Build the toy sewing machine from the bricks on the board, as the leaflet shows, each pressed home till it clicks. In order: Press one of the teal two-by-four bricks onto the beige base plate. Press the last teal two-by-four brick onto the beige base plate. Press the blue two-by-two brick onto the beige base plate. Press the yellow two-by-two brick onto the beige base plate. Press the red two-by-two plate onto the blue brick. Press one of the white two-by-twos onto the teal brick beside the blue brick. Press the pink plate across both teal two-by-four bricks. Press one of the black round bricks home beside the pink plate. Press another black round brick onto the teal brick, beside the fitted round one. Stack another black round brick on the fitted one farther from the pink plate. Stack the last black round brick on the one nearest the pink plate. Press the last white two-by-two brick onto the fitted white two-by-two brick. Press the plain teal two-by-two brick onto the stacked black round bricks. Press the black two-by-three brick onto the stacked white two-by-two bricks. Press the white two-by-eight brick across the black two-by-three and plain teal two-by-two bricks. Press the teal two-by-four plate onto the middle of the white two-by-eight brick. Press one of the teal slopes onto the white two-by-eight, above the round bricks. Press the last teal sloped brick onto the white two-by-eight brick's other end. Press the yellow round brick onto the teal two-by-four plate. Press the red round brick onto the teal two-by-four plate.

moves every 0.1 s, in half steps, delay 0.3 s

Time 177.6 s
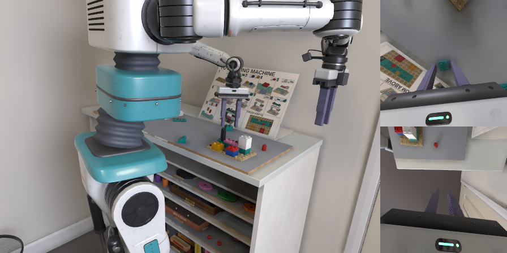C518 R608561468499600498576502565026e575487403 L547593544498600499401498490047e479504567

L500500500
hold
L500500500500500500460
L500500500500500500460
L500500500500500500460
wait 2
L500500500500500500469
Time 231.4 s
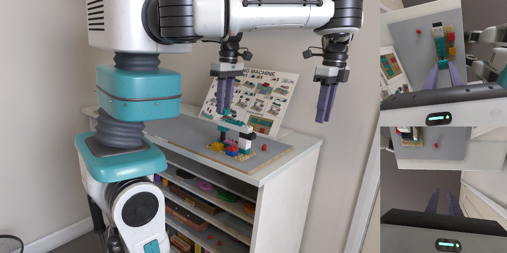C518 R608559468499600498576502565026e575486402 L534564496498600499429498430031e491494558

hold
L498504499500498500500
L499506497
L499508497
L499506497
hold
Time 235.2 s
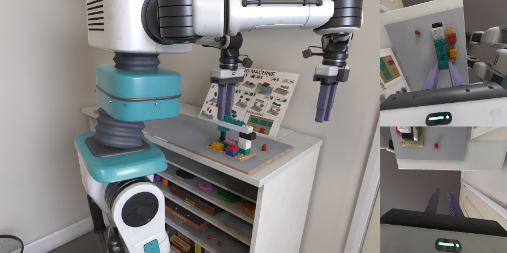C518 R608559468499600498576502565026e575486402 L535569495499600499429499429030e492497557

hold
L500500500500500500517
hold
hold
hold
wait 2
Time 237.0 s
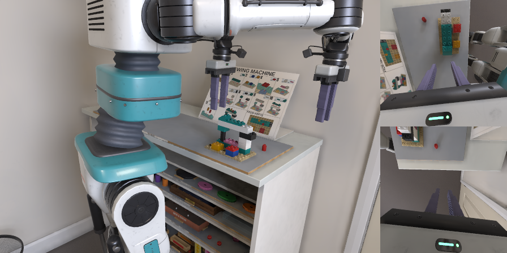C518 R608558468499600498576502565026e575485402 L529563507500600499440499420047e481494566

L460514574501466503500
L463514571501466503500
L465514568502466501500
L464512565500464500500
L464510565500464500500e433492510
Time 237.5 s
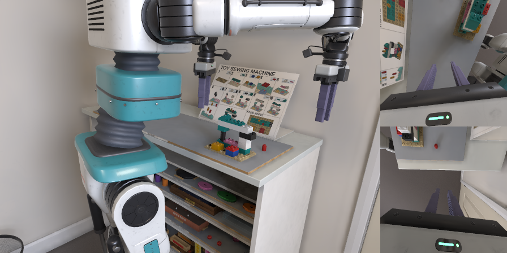C518 R608558468499600498576502565026e575485402 L516567529499600498469498405047e458496578

L463510562502466501500
L466510559502466501500
L467510560500466500500
L471510562500466500500
L471512562502466501500
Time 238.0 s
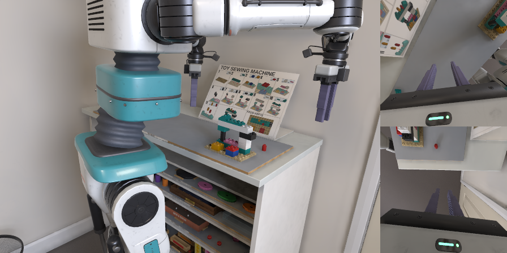C518 R608558468499600498576502565026e575485402 L506570548500600498502498400047e439496581

L469512561502466501500
L466512561500464500500
L465510563500466500500
L463510562502466501500
L463512559502466501500
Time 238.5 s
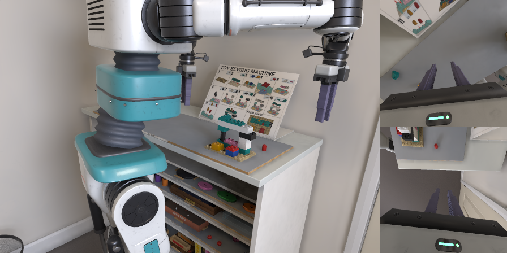C518 R608558468499600498576502565026e575485402 L497573565500600498535498406047e424496581

L463514562500466500500
L464514565501466498500
L462512568503466499500
L461510570502464501500
L460512574500464500500
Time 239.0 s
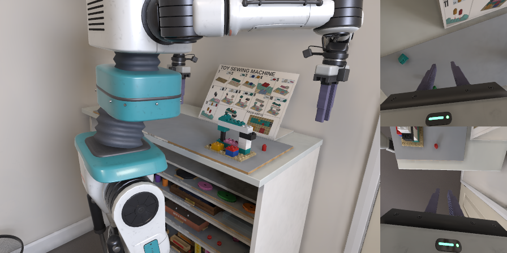C518 R608558468499600498576502565026e575485402 L486577584501600498567498425047e411495578

L457516579500466500500
L455518583502468501500
L458520582502468501500
L465530570502472501500
L474542552502478501500
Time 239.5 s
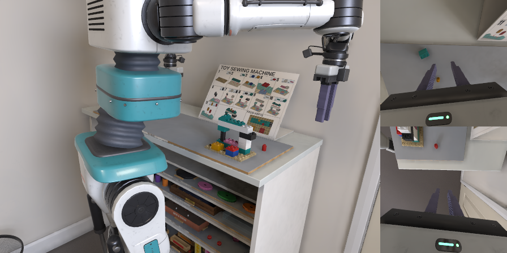C518 R608558468499600498576502565026e575485402 L475580603501600498586498449047e407494576

L486548529502484501500e516504505
L496546510503492499500
L501532503
L497522501500500500500
L500510500
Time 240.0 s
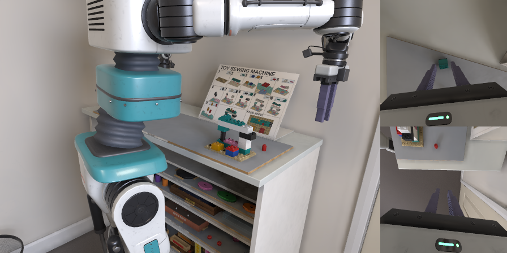C518 R608558468499600498576502565026e575485402 L467590619500600499596499471047e411496577

hold
hold
hold
L500500500500500500460
L500500500500500500460
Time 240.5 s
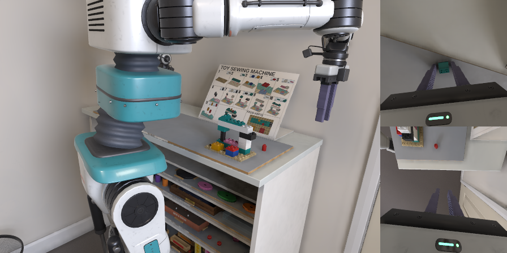C518 R608558468499600498576502565026e575486402 L467595620501600499596499472047e412497578

L500500500500500500460
hold
hold
hold
L500500500500500500467
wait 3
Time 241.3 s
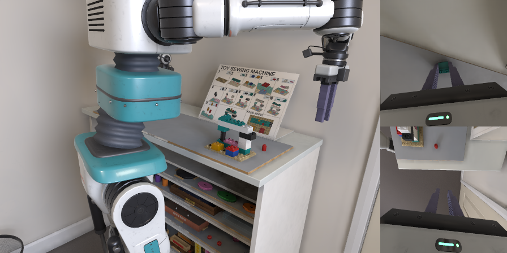C518 R608558468499600498576502565026e575486402 L467595620501600499596499472031e412497578

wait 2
L498492499
L498480499
L501466498
L503454495500502500500
L510446480500510500500
L521446463500516500500
L533456440499522502500
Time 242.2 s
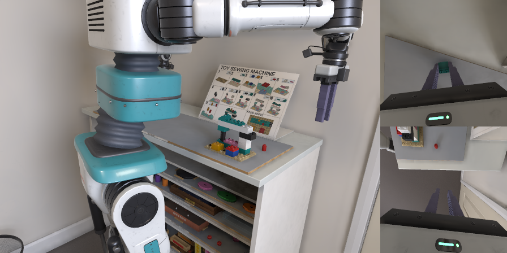C518 R608558468499600498576502565026e575486402 L467590619501600500596499472031e410496577

L544470422499528502500
L551476414499530502500
L554474414498530499500
L554472414498534499500
L551474414497536501500
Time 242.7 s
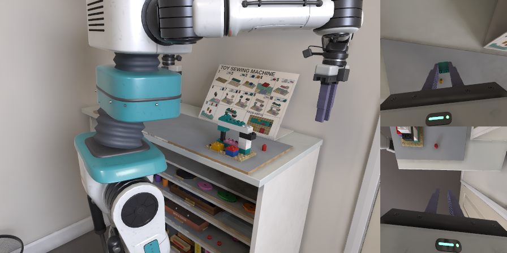C518 R608558468499600498576502565026e575486402 L475578604501600500588500453031e407494576

L552476417497536501500
L551480419498536499500e545496512
L548482419500536500500
L546482420500536500500
L544482422497536501500
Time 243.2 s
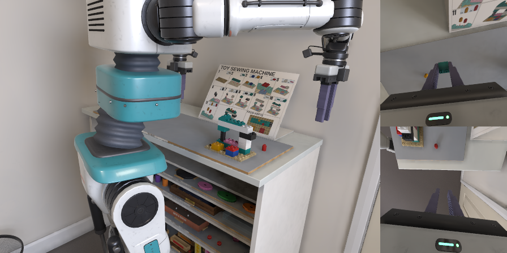C518 R608558468499600498576502565026e575486402 L490570580500600499568499427031e414494579

L543480423497536501500
L543480423498536499500
L543480423498536499500
L545482424500536500500e578492497
L546482423500536500500
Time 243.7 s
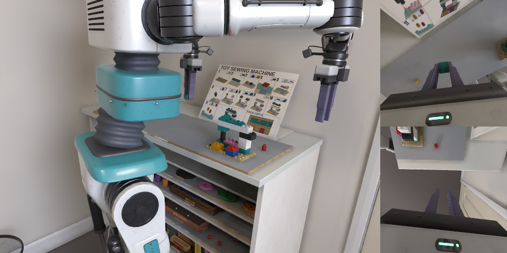C518 R608558468499600498576502565026e575485403 L503565558500600499539499408031e430494581

L546480423498536499500
L545480424498536499500
L546482423500536500500
L547486421500536500500
R501500498 L548492419498536499500
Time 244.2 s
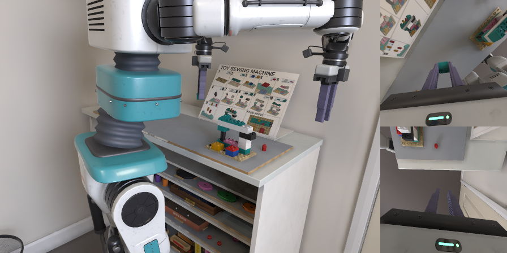C518 R608558468499600498576502565026e575485402 L516560537500600499504499400031e451493580

L551498419498536499500e581494457
L555502416498536499500
L559502414498536499500
L558502411498534499500
L554502411499532497500
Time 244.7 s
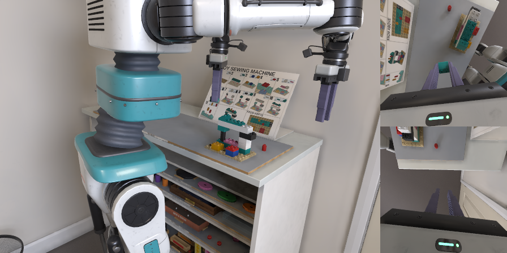C518 R608558468499600498576502565026e575485402 L530557514499600499470499405031e475492570

L554502411499530497500
L556504415499528497500
L551510423499524497500
L543516435499520497500
L529528457498512499500
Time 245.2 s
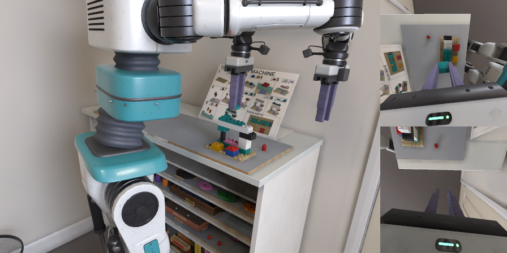C518 R608558468499600498576502565026e575485402 L545558489498600499441498419031e497492551

L516538479498506499500
L506532494
L503520499
R500500500 L502510501
hold
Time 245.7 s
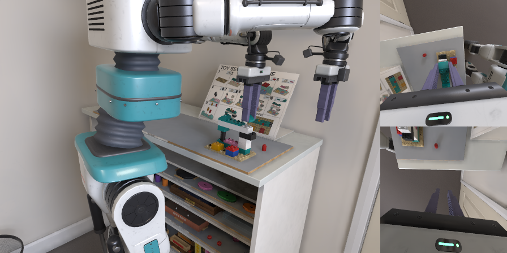C518 R608558468499600498576502565026e575485402 L553565476499600499431498428031e506495535

hold
hold
L499502502500502500500
L496504502
L497506505500502500500
L498508503
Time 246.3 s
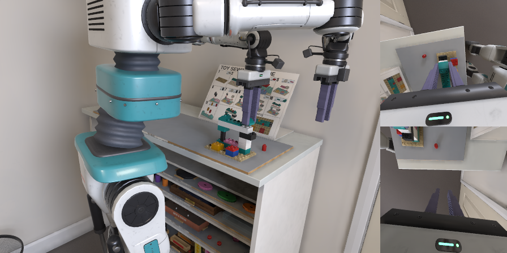C518 R608558468499600498576502565026e575485402 L554567477499600499431499428031e506497535

hold
hold
hold
hold
L502502501
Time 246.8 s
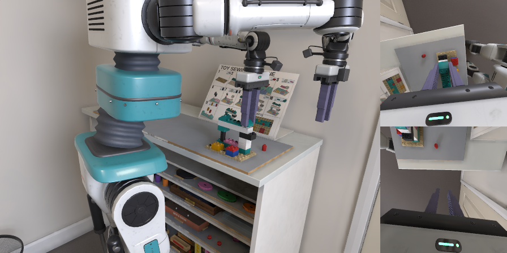C518 R608558468499600498576502565026e575485402 L553568477499600499430499429031e505497536

hold
L500502500
L500504500
L499504502
L499502502
hold
hold
L499502502
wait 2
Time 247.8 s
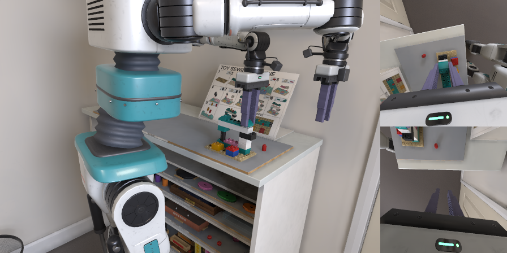C518 R608558468499600498576502565026e575485402 L553569477499600499430498429031e505497536

L500504500
L500508500
L500512500
L500516500
hold
L500514500
hold
L500516500
L500518500
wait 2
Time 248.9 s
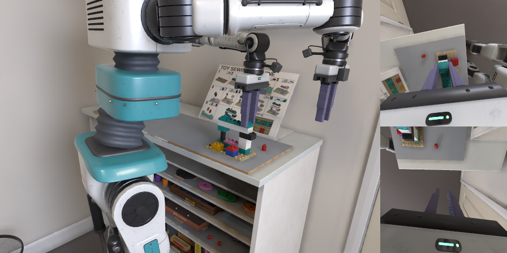C518 R608558468499600498576502565026e575485402 L553570477499600499430499429031e505498536

R502496501 L500500500
L499500502
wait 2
L500500500500500500514
L500500500500500500513
hold
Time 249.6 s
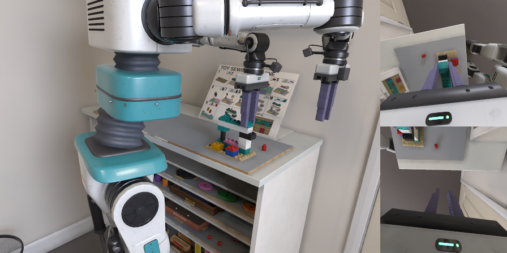C518 R608558468499600498576502565026e575485402 L553570478499600499430499429031e505498536

hold
hold
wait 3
L501492498
L501482498500500500503
L500468500
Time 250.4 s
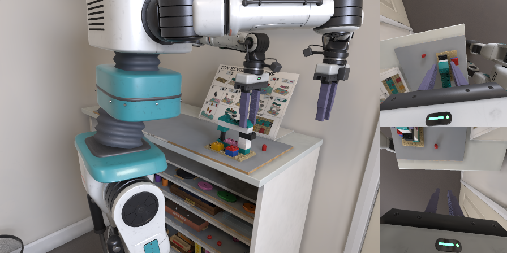C518 R608558468499600498576502565026e575485402 L553570478499600499430499429044e505498536

L495458504
L482458522502498501497
L466464543
L450478561500496500500
L440494573499494502500
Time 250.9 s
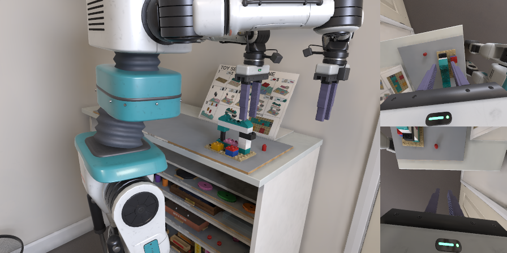C518 R608558468499600498576502565026e575485402 L552562478499600499430499428047e505494537

L438500577499494502500
L438500577499494502500
L435500577502494501500
L435504577502494501500
L436506576501492503500
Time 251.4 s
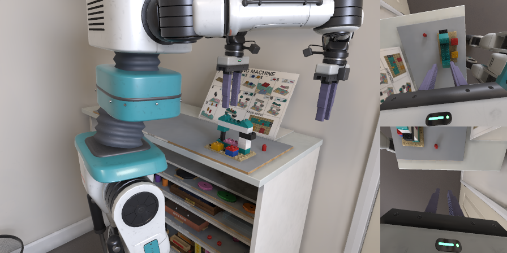C518 R608558468499600498576502565026e575485402 L537558497500600499433499425042e493492555

L436508576501492503500
L436512576501492503500
L435516573501492503500
L436520571500492500500
L437522574500494500500
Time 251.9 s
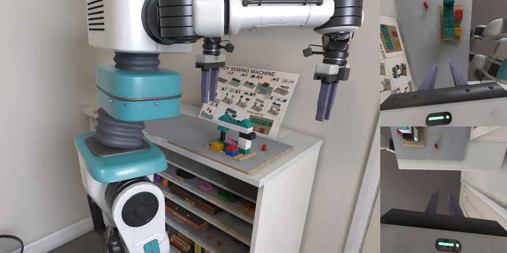C518 R608558468499600498576502565026e575485402 L519559518500600499439499421042e471493573

L437524574501494503500
L437526574501492503500
L435526573502492501500
L435524573502492501500
L435526573502492501500
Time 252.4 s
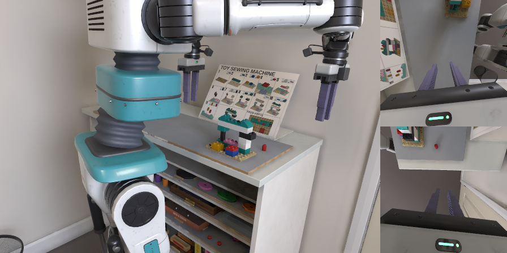C518 R608558468499600498576502565026e575485402 L502565539500600499444499417042e442495581

L437526574500492500500
L437526574500492500500
L436526571502494501500
L438528569502494501500
L438528569500494500500
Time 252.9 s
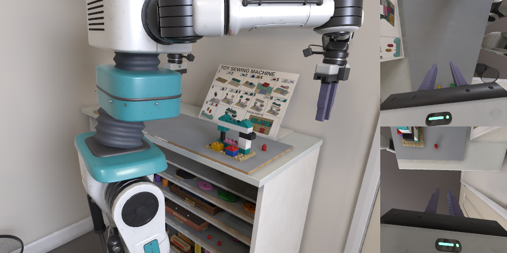C518 R608558468499600498576502565026e575485402 L484572559500600499451499413042e413494578

L436526571500494500500
L436526571502494501500
L443534561502494501500
L457542546
L477546526
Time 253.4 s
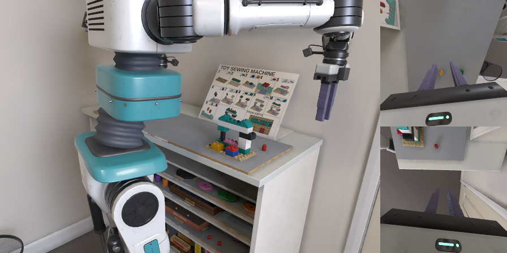C518 R608558468499600498576502565026e575485402 L464581581499600499457499410042e393490569

L492544509
L499534502
L500522500500498500500
hold
L500502500
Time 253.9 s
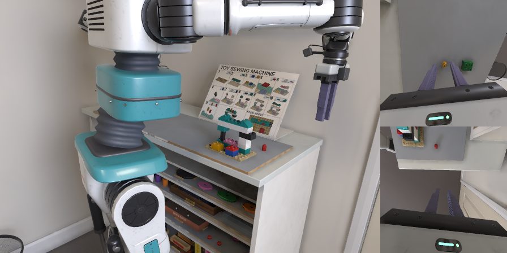C518 R608558468499600498576502565026e575485402 L458592587499600499458499409042e393491569

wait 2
L500500500500500500460
L500500500500500500460
L500500500500500500460
hold
L500500500500500500470
hold
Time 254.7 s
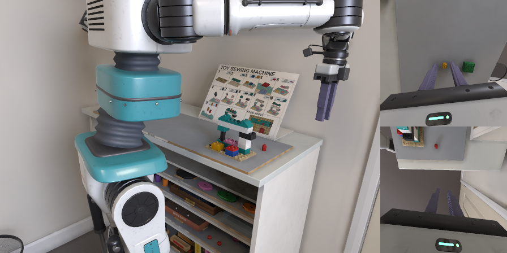C518 R608558468499600498576502565026e575485402 L458593587499600499459499409042e394491570

hold
hold
L500492500
L500482500
L501468498
Re501500498 L504458493e483500489
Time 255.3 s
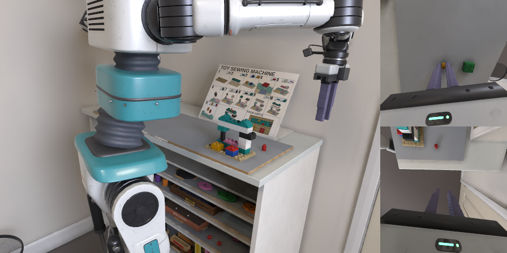C518 R608558468499600498576502565026e575485402 L458593587499600499459499409014e394491570

L517452480500502500500
L535452463500504500500
L551460445499506502500
L563466433500506500500
L567472427500508500500
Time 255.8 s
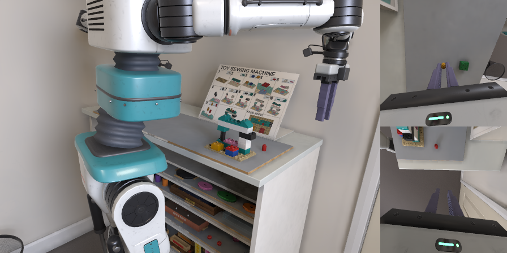C518 R608558468499600498576502565026e575485402 L461582584500600499458499409014e391490568

L566476425498508499500
L563474426498508499500
L564472424500508500500
L566472425499510502500e589502528
L567472427497510501500
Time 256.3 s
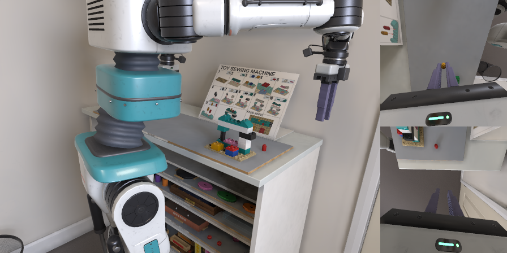C518 R608558468499600498576502565026e575485402 L478574565500600500452499412014e402493574

L567472427498510499500
L566474425498510499500
L566474425500510500500
L567474427500508500500
L567474427498508499500e605490483
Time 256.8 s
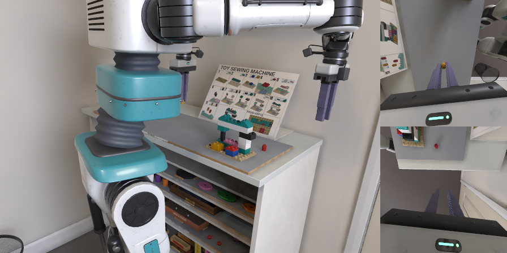C518 R608558468499600498576502565026e575485402 L496566544499600500444499417014e428494581

L567474427498510499500
L566478425499510497500
L565484423499508497500
L564492420500508500500
L564498420500508500500
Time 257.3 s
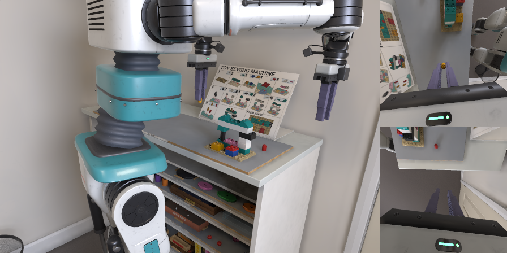C518 R608558468499600498576502565026e575485402 L515559524499600500437499423014e459493578

L566500421499508497500
L565502423499508497500
L559504428499506497500
L552506440499504497500
L539514456498504499500
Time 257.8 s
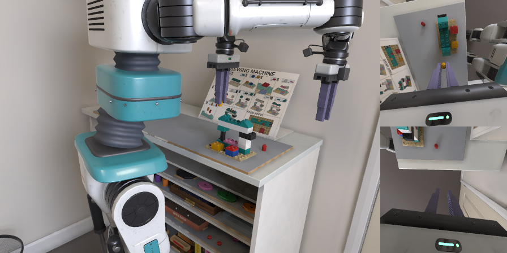C518 R608558468499600498576502565026e575485402 L533557501499600500431499428014e485492563

L524524470498502499500
L511524486
L504518498
L500510500
L499504502
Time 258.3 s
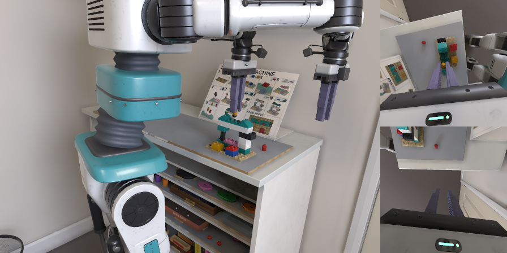C518 R608558468499600498576502565026e575485402 L544561488499600500429499430014e498494549

hold
hold
L498504503
L497508505
L500510504
L501508503
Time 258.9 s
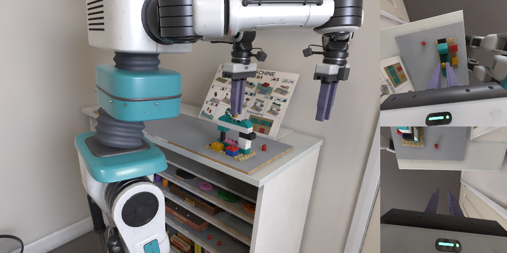C518 R608558468499600498576502565026e575485402 L544563488499600499429499430014e498495549

L499504502
hold
L500500500
hold
hold
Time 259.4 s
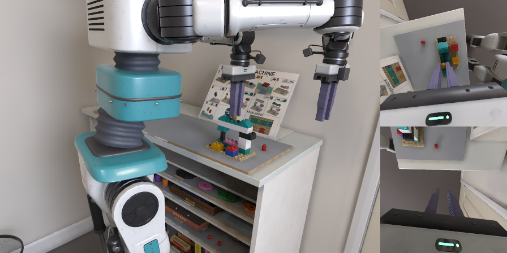C518 R608558468499600498576502565026e575485402 L544565489499600500429499430014e498496549

L500502500
hold
L502502501
L503502499
L501504498
hold
L500502500
L503502499
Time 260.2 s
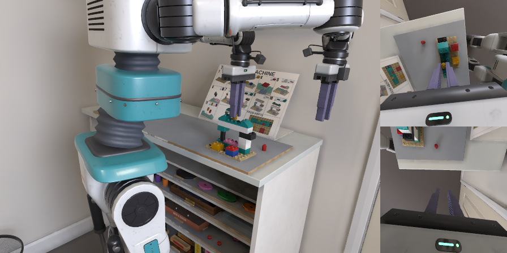C518 R608558468499600498576502565026e575485402 L544565489499600499429499430014e498497549

hold
hold
L500502500
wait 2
L500504500
L500508500
L500510500
L500510500
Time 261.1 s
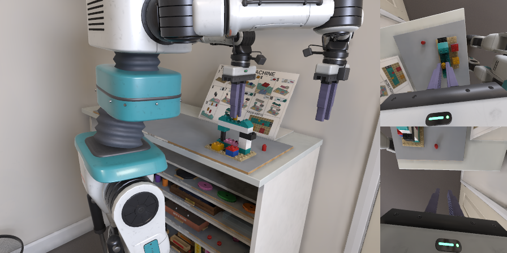C518 R608558468499600498576502565026e575485402 L544565489499600500429499430014e498497549

L500508500
L500510500
L500512500
hold
hold
hold
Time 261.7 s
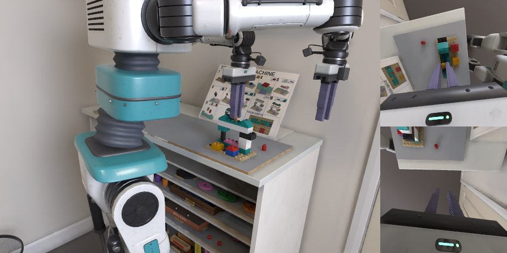C518 R608558468499600498576502565026e575485402 L544566489499600500429499430014e498497549

R502496501 L500502500
hold
hold
hold
L500504500500500500520
hold
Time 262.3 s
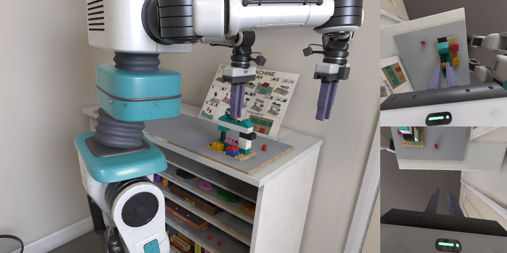C518 R608557468499600498576502565026e575485402 L544566489499600500429499430014e498497549

hold
hold
hold
hold
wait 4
R501500498500500500508 L501492498
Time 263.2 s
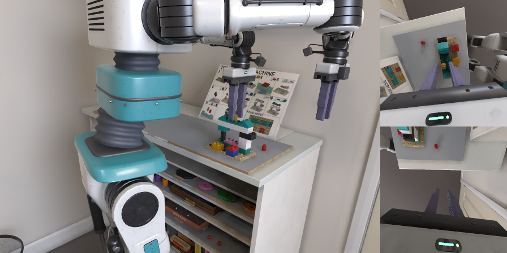C518 R608557468499600498576502565026e575485403 L544567489499600500429499430034e498497549

L500482500
L499468502
L496460507
L480464525
L461472544
R499500502 L446482560
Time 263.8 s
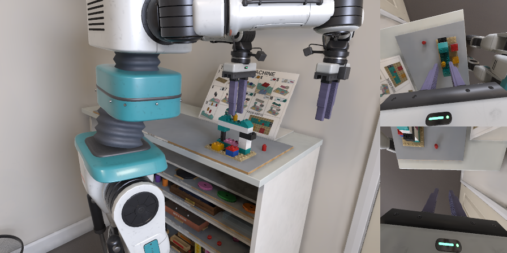C518 R608557468499600498576502565034e575485402 L544561489500600500429499430034e498495549

L438494569
L435498570
L432500571
R494500501500498500500 L434500572
R487502506500496500500 L433500573
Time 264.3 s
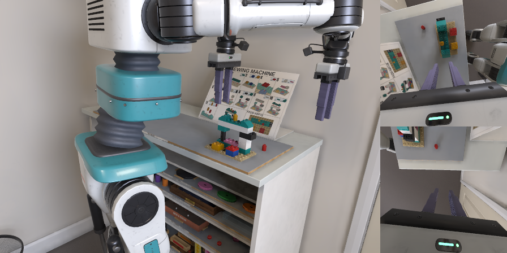C518 R608557468499600498576502565034e575485402 L531556504500600499429500430034e486492562

R476510511500494500500 L434502572
R466518516500492500500 L435502570
R454526525498488499500 L436500571
R444532533500484500500 L435500573
R436540538500478500500 L433502573
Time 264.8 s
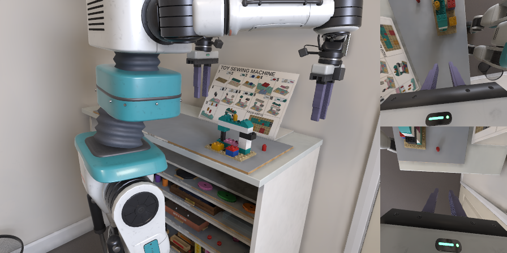C518 R604559470499600498573502568034e575485402 L512556524500600499429500430034e461493577

R430544541500474500500 L434502572
R427544541500472500500 L436502571
R428544542500472500500 L438500569
R428546540502474501500 L442500563
R430550536502476501500 L446502556
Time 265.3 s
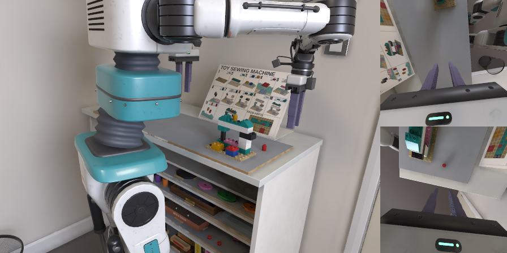C518 R587569479500600498558502581034e575489407 L494556544500600499429499430034e430493581

R448556526501480498500 L455502545
R466558516500484500500 L466500535
R484552507502490501500 L477500526
R498546503 L485500517
R502532501500498500500 L493500507
